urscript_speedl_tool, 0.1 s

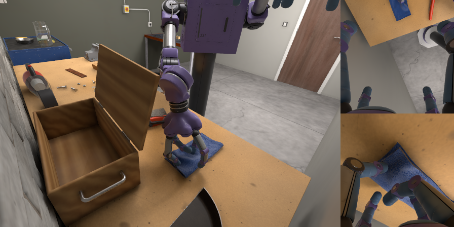R 77 455 430, 19 97 -18, 72 -1 69, 60, tips 0 -40 179, -23 0 138, 0 40 179, -68 0 179. L 289 -22 528, 0 100 0, -92 0 39, 195, tips 0 110 179, 110 0 179, 0 -110 179, -110 0 179. Camera 478, 3 54 84, 100 -5 0

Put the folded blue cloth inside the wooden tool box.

speedl(in_tool([0.000, 0.000, 0.000, 0.00, 0.00, 0.00]), a=5) # right
rq_move(176) # right
set_thumb([0.000, 0.000, 0.000]) # right
set_index([0.000, 0.000, 0.000]) # right
set_middle([0.000, 0.000, 0.000]) # right
set_ring([0.000, 0.000, 0.000]) # right
speedl(in_tool([0.000, 0.000, 0.000, 0.00, 0.00, 0.00]), a=5) # left
rq_move(0) # left
set_thumb([0.000, 0.000, 0.000]) # left
set_index([0.000, 0.000, 0.000]) # left
set_middle([0.000, 0.000, 0.000]) # left
set_ring([0.000, 0.000, 0.000]) # left
